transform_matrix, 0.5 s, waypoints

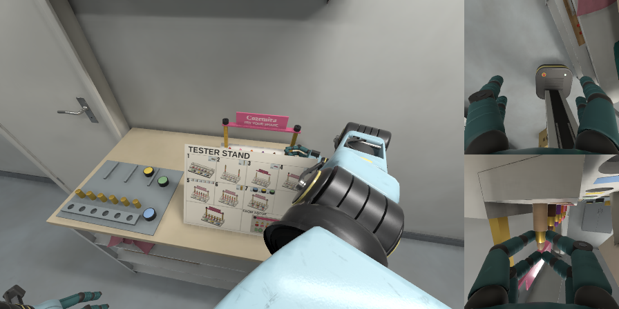R 283 -653 112, 99 12 -8, -12 99 0, 10, tips 19 -15 131, 19 12 131, -19 7 129, -19 -7 129. L 383 149 119, 0 0 -100, 0 -100 0, 112, tips 19 66 131, 19 -66 131, -19 -66 131, -19 66 131. Base. Head -50 45. Camera 104 -65 665, 45 -55 -70, -77 -64 0
right matrix: -0.082 -0.122 0.989 0.283 -0.014 0.992 0.122 -0.653 -0.997 -0.003 -0.083 0.112; gripper: 0.010; thumb: 0.019 -0.015 0.131; index: 0.019 0.012 0.131; middle: -0.019 0.007 0.129; ring: -0.019 -0.007 0.129
left matrix: 1.000 0.000 -0.002 0.383 0.000 -1.000 0.001 0.149 -0.002 -0.001 -1.000 0.119; gripper: 0.112; thumb: 0.019 0.066 0.131; index: 0.019 -0.066 0.131; middle: -0.019 -0.066 0.131; ring: -0.019 0.066 0.131
base: 0.000 0.000 0.000
head: -0.880 0.778

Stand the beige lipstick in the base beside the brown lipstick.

right matrix: -0.095 -0.121 0.988 0.284 -0.012 0.993 0.121 -0.654 -0.995 0.000 -0.095 0.099; gripper: 0.000; thumb: 0.019 -0.011 0.130; index: 0.019 0.006 0.128; middle: -0.019 0.006 0.129; ring: -0.019 -0.006 0.129
left matrix: 1.000 0.000 -0.001 0.383 0.000 -1.000 0.000 0.149 -0.001 0.000 -1.000 0.119
